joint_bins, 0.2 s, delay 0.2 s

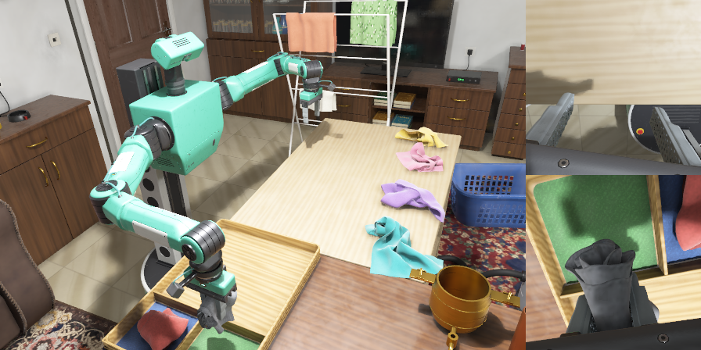R joints 96 62 -89 51 -92 97 -98, 632 -685 913, -1 0 -100, -100 5 1, 26. L joints 110 71 -94 119 103 -100 37, 467 365 962, -1 1 -100, -19 -98 -1, 80. Torso joints 494. Base. Camera 1082 -1212 1668, -42 75 -51, 89 45 -7

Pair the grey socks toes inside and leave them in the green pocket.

125 123 128 115 127 124 122 59 128 128 128 128 128 128 128 186 128 128 128 128
